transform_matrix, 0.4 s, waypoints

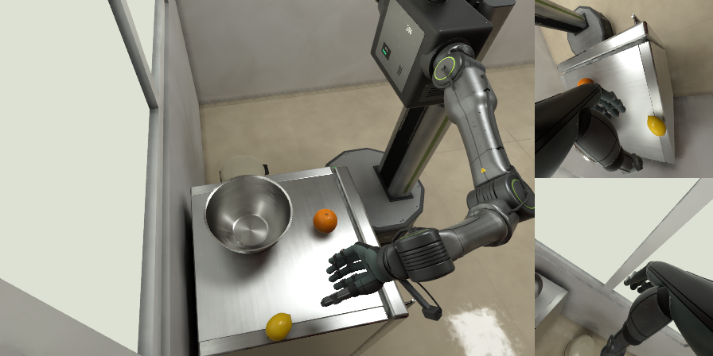R 707 75 627, 0 0 -100, 100 0 0, 114, tips 18 -13 147, 25 124 148, 5 125 149, -15 125 145, -33 123 122. L 597 771 208, 80 6 -59, 48 53 70, 88, tips 18 -3 148, 25 -109 149, 5 -109 149, -15 -110 145, -33 -111 128. Camera 779 982 946, -10 -59 -80, -98 18 -1
right matrix: 0.000 1.000 -0.002 0.707 1.000 0.000 -0.002 0.075 -0.002 -0.002 -1.000 0.627; gripper: 0.114; thumb: 0.018 -0.013 0.147; index: 0.025 0.124 0.148; middle: 0.005 0.125 0.149; ring: -0.015 0.125 0.145; little: -0.033 0.123 0.122
left matrix: -0.357 0.479 0.802 0.597 0.847 0.528 0.063 0.771 -0.393 0.702 -0.594 0.208; gripper: 0.088; thumb: 0.018 -0.003 0.148; index: 0.025 -0.109 0.149; middle: 0.005 -0.109 0.149; ring: -0.015 -0.110 0.145; little: -0.033 -0.111 0.128

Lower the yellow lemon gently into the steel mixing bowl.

right matrix: 0.000 1.000 -0.002 0.707 1.000 0.000 -0.001 0.075 -0.001 -0.002 -1.000 0.626
left matrix: -0.678 0.166 0.716 0.632 0.512 0.806 0.298 0.798 -0.528 0.569 -0.631 0.189; index: 0.025 -0.110 0.149; ring: -0.015 -0.109 0.145; little: -0.032 -0.111 0.128
